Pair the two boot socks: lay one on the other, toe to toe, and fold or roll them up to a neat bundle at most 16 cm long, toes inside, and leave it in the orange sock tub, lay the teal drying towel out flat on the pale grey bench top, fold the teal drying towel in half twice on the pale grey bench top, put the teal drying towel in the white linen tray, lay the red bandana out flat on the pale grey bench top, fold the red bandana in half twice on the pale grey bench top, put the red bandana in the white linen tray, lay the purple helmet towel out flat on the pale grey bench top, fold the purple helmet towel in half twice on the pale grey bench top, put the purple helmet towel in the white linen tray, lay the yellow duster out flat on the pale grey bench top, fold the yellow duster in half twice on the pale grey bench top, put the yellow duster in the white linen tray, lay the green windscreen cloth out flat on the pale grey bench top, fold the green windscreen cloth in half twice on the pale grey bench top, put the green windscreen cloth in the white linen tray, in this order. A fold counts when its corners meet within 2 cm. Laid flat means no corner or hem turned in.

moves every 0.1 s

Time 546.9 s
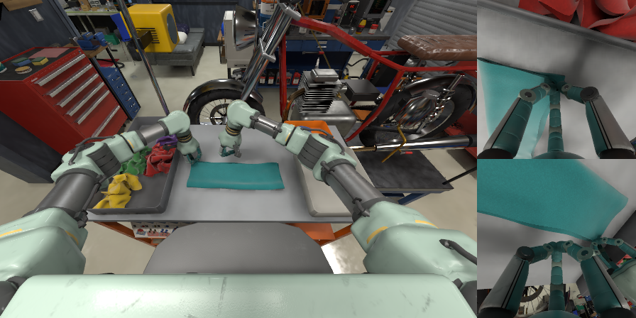C552 R483640366474596505405473518000t500495646i505503647m495503647e554585319 L443656369501600500430501571000t500509647i503496646m495494646e404584310 E500552

hold
hold
L500501499
L499503499
L500504499
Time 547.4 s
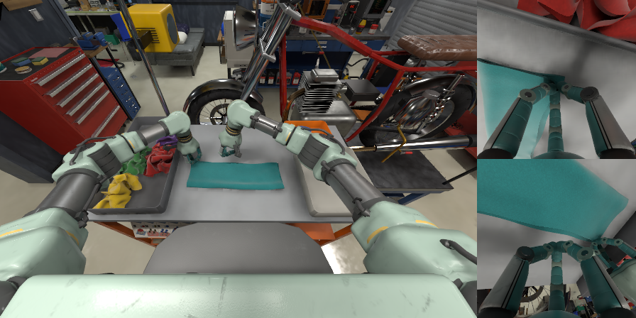C552 R484640366474597504405474518000t500495646i505503647m495503647e554585319 L443657369501600500430501571000t500509647i503496646m495494646e404584310 E500552

hold
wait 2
Li483512486m517513487
Lt500491494i492507492m508508492
Lt500507498i509497499m493499499
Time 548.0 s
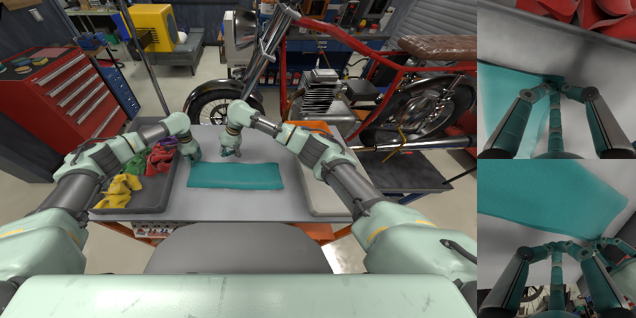C552 R484640366474597504405474518000t500495646i505503647m495503647e554585319 L443658369501600500430501571000t500509647i503496646m495494645e404585310 E500552

Lt500518500i521491501m481492501
Lt500519500i523489502m479491502
Lt500515501i518491502
Lt500505500i508496501m493496501
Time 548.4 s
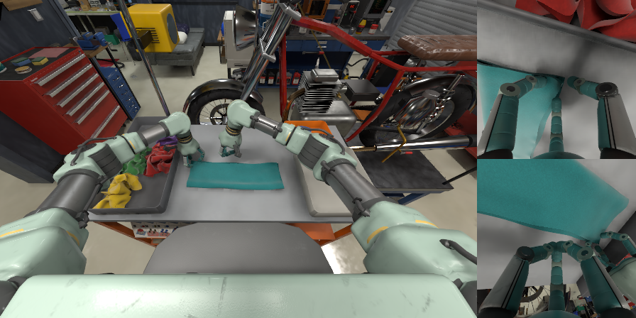C552 R484640365474597504405474518000t500495646i505503647m495503647e554585319 L443658369501600500430501571039t500528647i523487646m476487646e404585310 E500552

Li502499500
hold
Lm501500500
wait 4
R508497498 L500497499
R515496498 L500495499
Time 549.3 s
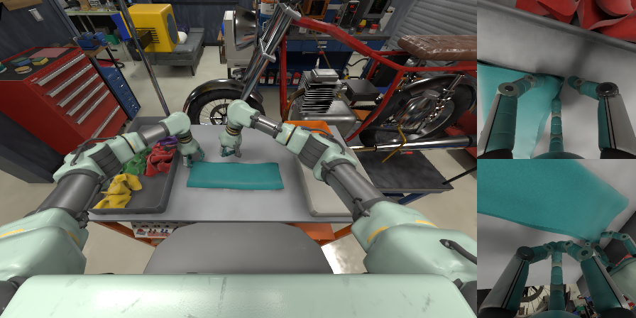C552 R484640365474597504405474518000t500495646i505503647m495503647e554585319 L443658369501600500430500571042t500529647i525486647m475485647e404585310 E500552

R525494497 L499492500
R530493496 L500489501
R535493495 L500487501
R536493495500499499500 L500486500
